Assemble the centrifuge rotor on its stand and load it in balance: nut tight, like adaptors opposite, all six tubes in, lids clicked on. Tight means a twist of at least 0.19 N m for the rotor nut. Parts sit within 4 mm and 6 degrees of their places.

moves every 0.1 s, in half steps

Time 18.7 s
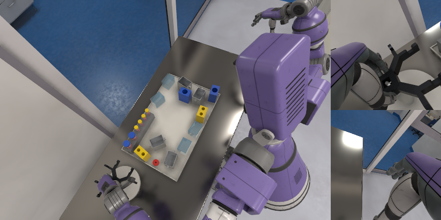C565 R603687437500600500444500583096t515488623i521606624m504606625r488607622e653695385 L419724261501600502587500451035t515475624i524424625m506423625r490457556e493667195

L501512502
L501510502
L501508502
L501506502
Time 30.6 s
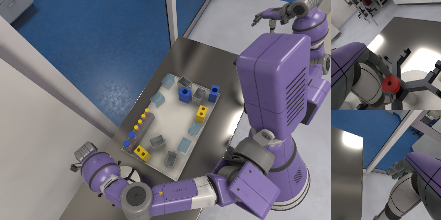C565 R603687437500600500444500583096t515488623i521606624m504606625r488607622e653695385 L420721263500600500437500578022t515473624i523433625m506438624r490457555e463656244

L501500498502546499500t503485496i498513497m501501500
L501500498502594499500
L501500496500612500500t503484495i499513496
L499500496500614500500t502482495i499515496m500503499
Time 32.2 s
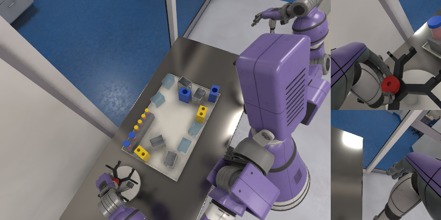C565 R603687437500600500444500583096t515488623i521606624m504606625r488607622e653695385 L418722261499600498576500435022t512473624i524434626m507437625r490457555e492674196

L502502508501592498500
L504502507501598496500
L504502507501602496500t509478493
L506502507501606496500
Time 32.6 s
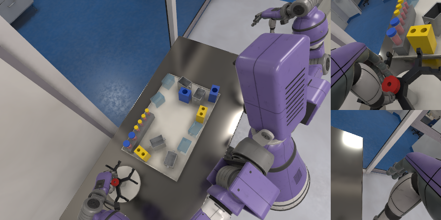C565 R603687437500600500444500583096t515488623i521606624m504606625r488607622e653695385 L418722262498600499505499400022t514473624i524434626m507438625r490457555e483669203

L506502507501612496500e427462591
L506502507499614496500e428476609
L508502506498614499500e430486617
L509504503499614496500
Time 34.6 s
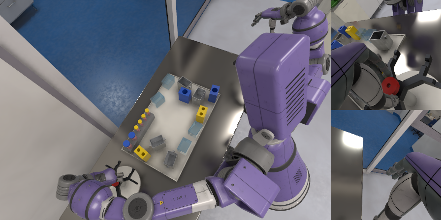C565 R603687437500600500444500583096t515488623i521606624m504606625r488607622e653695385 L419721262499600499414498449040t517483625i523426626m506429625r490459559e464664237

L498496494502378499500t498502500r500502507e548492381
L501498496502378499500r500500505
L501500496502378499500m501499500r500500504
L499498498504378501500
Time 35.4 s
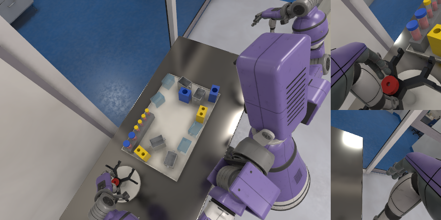C565 R603688437500600500444500583096t515488623i521606624m504606625r488607622e653695385 L419721261500600499559499419044t515483625i524424626m507424625r490460566e490672198

L501500502502408501500
L501500502500408500500
L501502502500406500500
L499500502501400502500
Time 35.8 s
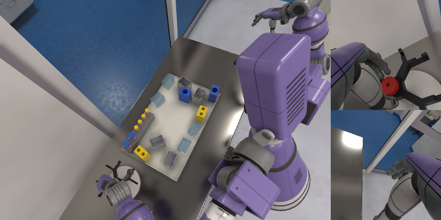C565 R603687437500600500444500583096t515488623i521606624m504606625r488607622e653695385 L419721261501600500597499476044t515483625i524424626m507424625r490460566e491672196

L498502501500392500500
L498502501500384500500
L498500501498380501500e425468577
L498500501498380499500
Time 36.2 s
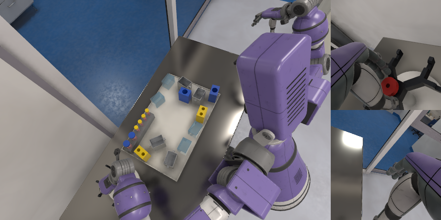C565 R603687437500600501444500583096t515488623i521606624m504606625r488607622e653695385 L419721261500600501582499558044t515483625i524424626m507424625r490460566e479667208

L498500501498382499500e434468595
L502504499498380499500
L500498500498378499500
L501500502497380497500e462494589
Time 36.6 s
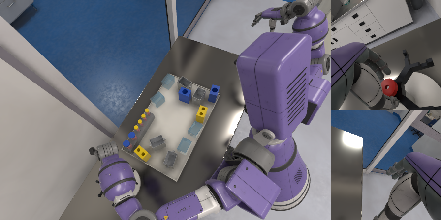C565 R603687437500600501444500583096t515488623i521606624m504606625r488607622e653695385 L419721261499600501508499600044t515483625i524424626m507424625r490460566e468663226

L502502501499380496500e470488582
L501500502499396498500e480488566
L501498502498444501500
hold
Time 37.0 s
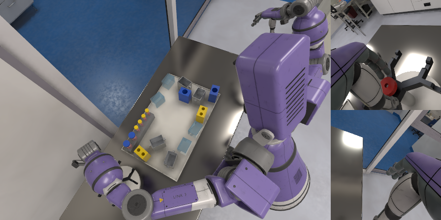C565 R603687437500600500444500583096t515488623i521606624m504606625r488607622e653695385 L419721262500600500451500587044t515483625i524424626m507424625r490460566e463661239

L501500498500498500500
L499500498
hold
Lt500495500i500505500m500504500
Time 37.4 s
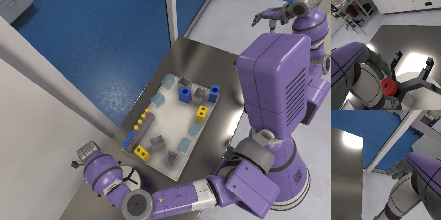C565 R603687437500600500444500583096t515488623i521606624m504606625r488607622e653695385 L419721261500600500451500587044t515483625i524424626m507424625r490460566e463661239

Lt500494500m500505500
Li500506500m500505500
Lt500495500i500506500m500505500
Lt500495500i500506500m500505500
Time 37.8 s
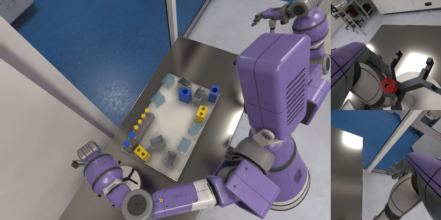C565 R603687437500600500444500583096t515488623i521606624m504606625r488607622e653695385 L419721261500600500451500587031t515477625i524431626m507430625r490460566e463661239

Lt500495500i500506500m500505500
Lt499500500i500506500m499500500
Lt500496499i499502499m500502499
Lt501487497i499505498m500506498r500500499
Lt501481494i498507497m500508497r500500497
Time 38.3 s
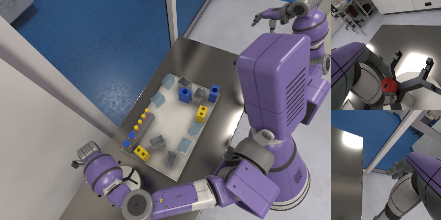C565 R603687437500600500444500583096t515488623i521606624m504606625r488607622e653695385 L419721261500600500451500587025t515474625i524435625m507433625r490460565e463661239

L501500502500520500500t501482495
L500500500500564500500i499508498m499508497r500500497
L500500500500600500500t500484496r500500497e519488444
L502500499500618500500t500483495i499509498m500509497
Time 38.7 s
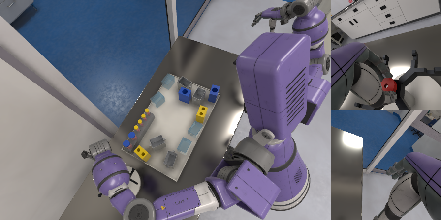C565 R603687437500600500444500583096t515488623i521606624m504606625r488607622e653695385 L419721262500600500502500600024t516473624i524435625m506433625r490460561e465660233

L501500498500620500500t500480494i498509497r500499497
L501500498500618500500t500478493i498510497m500510497r500499497
L501500498500618500500t500477493i498510497
L501500496500618500500r500499498
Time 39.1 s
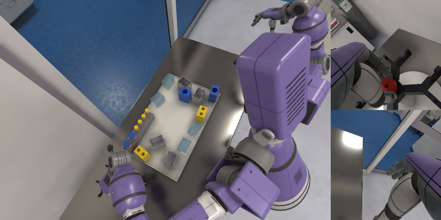C565 R603688437500600500444500583096t515488623i521606624m504606625r488607622e653695385 L419721262500600500579500562023t517473624i524436625m506434625r490459558e474664215

L501500496502618499500m500510496r500499498
L501500496502616499500
L501502496500610500500e566540443
L500502494500604500500t498477493i499511497r500499499
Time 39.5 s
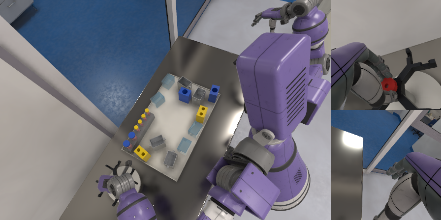C565 R603688437500600500444500583096t515488623i521606624m504606625r488607622e653695385 L419722262500600499598499482023t517473624i524435625m506434625r490458556e488672199

L498502494502596499500
L498502494502594499500
L496500495502594499500
L496500495502592499500
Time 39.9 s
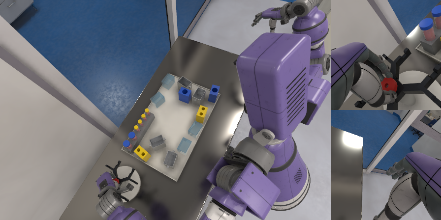C565 R603688437500600500444500583096t515488623i521606624m504606625r488607622e653695385 L419721262500600499563499422023t517473624i525435625m507433625r490457555e492673196

L494502495502594499500
L494502495501596498500
L494500495501604498500
L495500497499614498500
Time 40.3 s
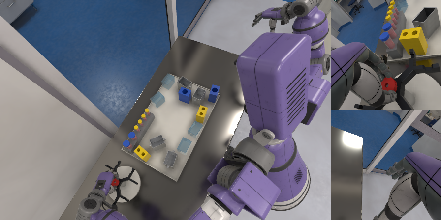C565 R603688437500600500444500583096t515488623i521606624m504606625r488607622e653695385 L419721261500600500493500400023t517472624i525435626m507432625r490457555e482668205

L495500497500616500500
L496500499500618500500t497479493m499512496
L496500501499616498500e434490630
L496500501499618498500
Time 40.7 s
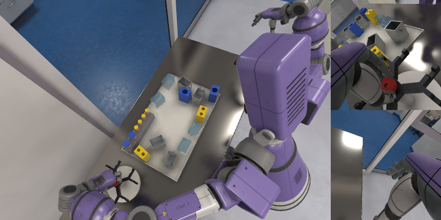C565 R603687437500600501444500583096t515488623i521606624m504606625r488607622e653695385 L419721261499600500426500433023t515472624i525435626m506432625r490457555e467664228

L497500503498620501500
L497500505498616501500e479492590
L499498504498582499500
L499498504498538499500
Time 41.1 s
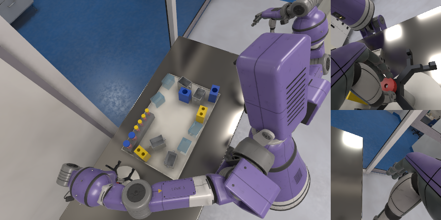C565 R603688437500600500444500583096t515488623i521606624m504606625r488607622e653695385 L419721261500600500400500508023t515473624i525436625m506433625r490457555e462663246

hold
Lt500478493
Lt500480494i498510497m500511496
Lt500491498i499504499m500505499
L501498502t500501500i500499500m499500500
L501496502m500499500
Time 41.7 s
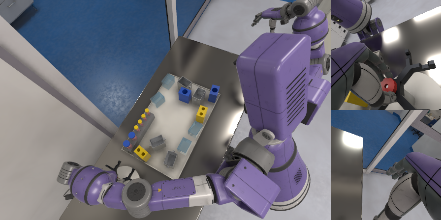C565 R603687437500600500444500583096t515488623i521606624m504606625r488607622e653695385 L419721261500600500400500509026t515474625i525435626m506432626r490457555e462663247

L501496502500498500500t500501500i500498500m500498500
L501496502500464500500t500501500i500498500m500498500
L501500502500418500500t499503500i500496500m500496500e508502462
L500502500500390500500t500509499i499489499m500492499r500502505
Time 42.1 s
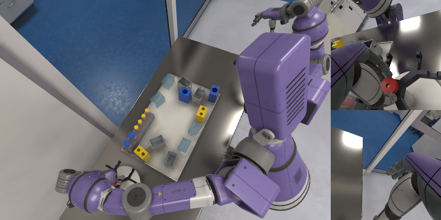C565 R603688437500600500444500583096t515488623i521606624m504606625r488607622e653695385 L419721262500600500402500481031t515476625i525431626m506429626r490457555e463663243

L499502498500380500500t500507499i499490499r500501505
L499500498502378499500t500504500i499494500m500497500r500501505
L502498499502380501500i499500500r500501506
L502498499502378501500i500501500
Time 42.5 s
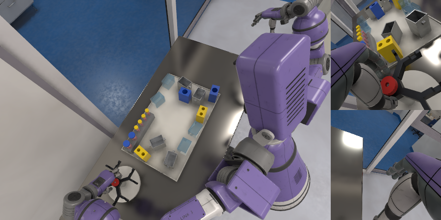C565 R603687437500600500444500583096t515488623i521606624m504606625r488607622e653695385 L419721261500600498462499407044t515483624i523423625m506423625r490459563e472664219

L502498499502380501500i500501500r500501504
L501498502502386501500
L501498502502394501500
L501500502502402501500
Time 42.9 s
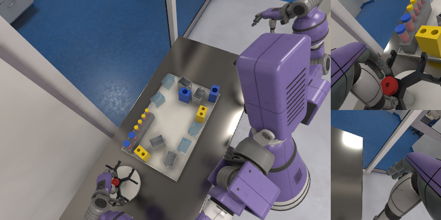C565 R603687437500600500444500583096t515488623i521606624m504606625r488607622e653695385 L419721261501600499542499409044t515483624i524423625m506423625r490460566e487670200

L500500500501404502500e541520469
L500498500501408502500
L498498501501406502500
L499500502501406502500
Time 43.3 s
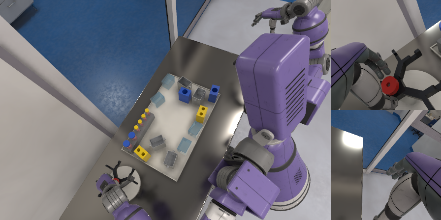C565 R603687437500600500444500583096t515488623i521606624m504606625r488607622e653695385 L419721261501600499590499457044t515483624i524423625m506423625r490460566e492673196

L501502502501400502500
L501502502500390500500
L498500501500384500500
L498502501498382501500e426468574
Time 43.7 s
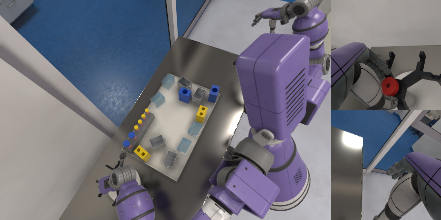C565 R603687437500600500444500583096t515488623i521606624m504606625r488607622e653695385 L419721261500600501594500535044t515483624i524423625m506423625r490460566e484669203

L500502500498382499500
L500500500498380499500e432462595
L502504499497380497500
L500498500498378499500e451476596
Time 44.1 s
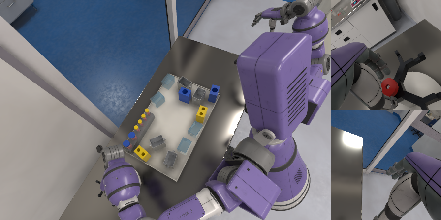C565 R603688437500600500444500583096t515488623i521606624m504606625r488607622e653695385 L419722261500600501531499595044t515483624i524423625m506423625r490460566e470663221

L502502501499380498500
L501498502499382498500
L501500502499396498500e478496567
L501500502498442499500
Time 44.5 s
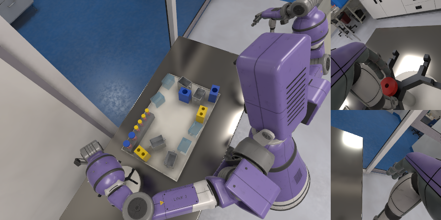C565 R603687437500600500444500583096t515488623i521606624m504606625r488607622e653695385 L419722262500600500454500589044t515483624i524423625m506423625r490460566e464662238

L501498502498480501500
L502500499
hold
Lt500496500i500504500m500504500
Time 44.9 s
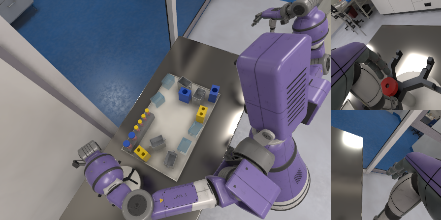C565 R603687437500600500444500583096t515488623i521606624m504606625r488607622e653695385 L419722262500600500452500588044t515483624i524424625m506423625r490460566e464661239

Lt500495500i500505500m500505500
Lt500495500i500505500m500505500
Lt500495500i500505500m500505500
Lt500496500i500505500m500505500
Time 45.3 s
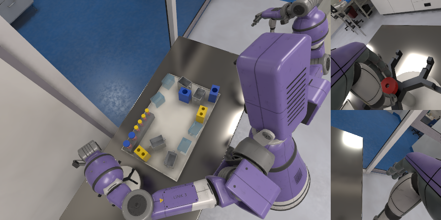C565 R603687437500600500444500583096t515488623i521606624m504606625r488607622e653695385 L419721262500600500452500588031t515477625i524430625m506430625r490460566e464661239

Lt500499500i500505500m500505500
Lt500501500i500505500m500505500
Li500502500m500501500
Lt501491498i500502499m500503498
Lt502481495i499505498m500506497r500500497
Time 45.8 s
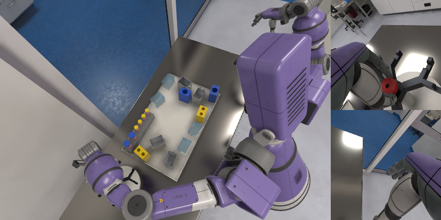C565 R603687437500600500444500583096t515488623i521606624m504606625r488607622e653695385 L419722262500600500452500588027t515476624i524434625m506434625r490460566e464661239

Lt503474493i499510497m500510496
Lt502477493r500500497
L500500500500514500500t501478494r500500497
L499500498500558500500t500485496i498507498m500508497
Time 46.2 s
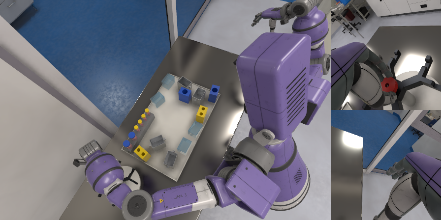C565 R603687437500600500444500583096t515488623i521606624m504606625r488607622e653695385 L419722262500600500455500589025t516474624i524434625m506434625r490460562e464661239

L499500498500600500500r500500497
L501500498500618500500t501483495i499508498r500499497e526490427
L499500498500618500500t502480495i499509498m500509497
L500500500500620500500t502477493i499510497m500510496r500499498
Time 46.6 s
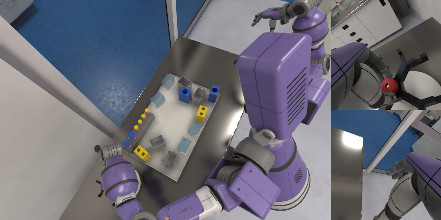C565 R603687437500600500444500583096t515488623i521606624m504606625r488607622e653695385 L419722262500600500543500590025t515475624i524435625m506434625r490459558e469660224

L501500498500616500500r500499498
L499500498502620499500
L499500498502618499500r500499499
L499500498500616500500
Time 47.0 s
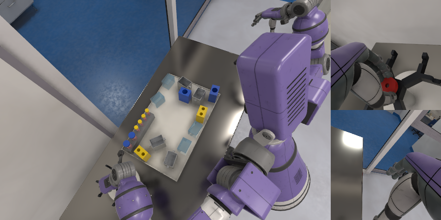C565 R603687437500600500444500583096t515488623i521606624m504606625r488607622e653695385 L419722262501600500597499524025t516474624i524435625m507434625r490458556e481668205

L500500500500614500500e565542443
L499500498502606499500
L499500498504598499500
L499500498502592499500
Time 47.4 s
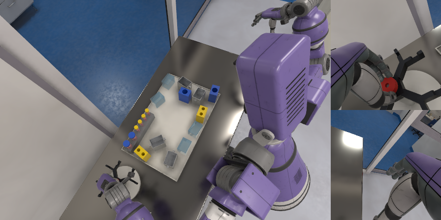C565 R603687437500600500444500583096t515488623i521606624m504606625r488607622e653695385 L419722262500600499587499450024t516474624i524434625m507434625r490458556e492674196

L499500498502592499500
L499500498502592499500
L499502498502596499500
L499502498501596498500
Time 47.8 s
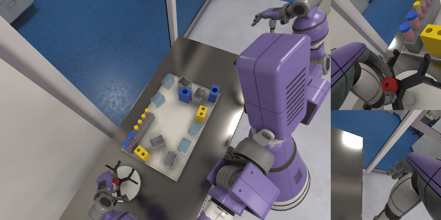C565 R603687437500600500444500583096t515488623i521606624m504606625r488607622e653695385 L419722261499600499542499409024t516474624i524434625m507434625r490458556e489672199

L498502499501602498500
L498502499499610498500t500479494m499511496r500499499
L498500499500616500500e420464603
L498500501500620500500
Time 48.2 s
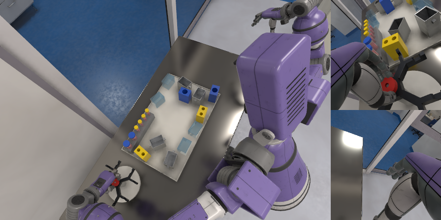C565 R603687437500600500444500583096t515488623i521606624m504606625r488607622e653695385 L419722261499600500454500411024t516473624i524434625m506433625r490457555e474665215

L496500501498620501500
L499502502498620499500
L499502502498622499500
L499502502498620499500e480498594
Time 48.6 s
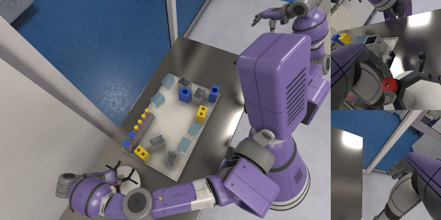C565 R603687437500600500444500583096t515488623i521606624m504606625r488607622e653695385 L419722261499600501405500470024t515473624i524434625m506433625r490457555e463665240

L501502502498586499500
L501500502498542499500
hold
hold
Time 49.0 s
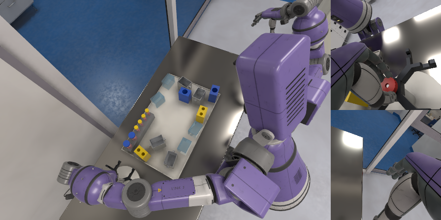C565 R603687437500600500444500583096t515488623i521606624m504606625r488607622e653695385 L419722261500600500400500509024t516474624i524435625m506434625r490457555e462664247

Lt499483495i498508498m500509497
Lt499492498i499504499m500504499
L500498500t501500500i501500500m499500500
Lt500501500i500499500m500499500
L500496500500492500500t500501500i500498500m500498500
L500498500501452502500t500501500i500498500m500498500e501498481
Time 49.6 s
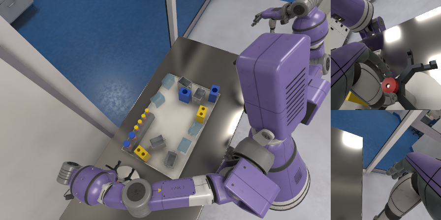C565 R603687437500600500444500583096t515488623i521606624m504606625r488607622e653695385 L419721262500600500400500502029t516476624i524432625m506432625r490457555e462664247

L500500500501406502500t500503500i500497500m500497500
L499502498500386500500t500507500i500492500m500493500r500502504
L499502498500380500500i499492500r500501505
L500500500502380499500t499504500i499495500m501496500r500501505
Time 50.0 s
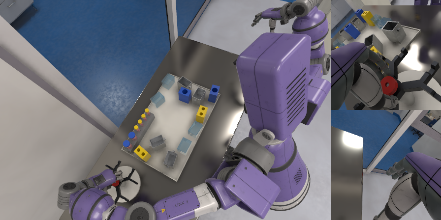C565 R603687437500600500444500583096t515488623i521606624m504606625r488607622e653695385 L419722261500600499431499428043t516482624i524424625m506425625r490458559e466664231

L502498499502378499500r500501506
L502498499502378501500
L500498500502382501500m500499500r500501504
L500496500502390501500
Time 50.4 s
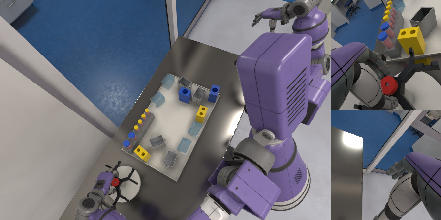C565 R603687437500600500444500583096t515488623i521606624m504606625r488607622e653695385 L419722261501600498511498401044t515483624i523423625m506424625r490459565e481668206

L501498502502398501500e564530441
L501498502503404503500
L501498502501406504500
L500498500501408502500e523508485
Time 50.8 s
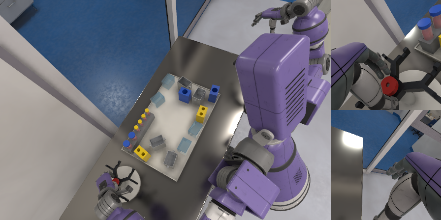C565 R603687437500600500444500583096t515488623i521606624m504606625r488607622e653695385 L419721261500600499573499432044t515483624i523423625m506423625r490460566e491672196

L499500502502408501500
L499500502502408501500
L499500502500404500500
L498502501499394498500
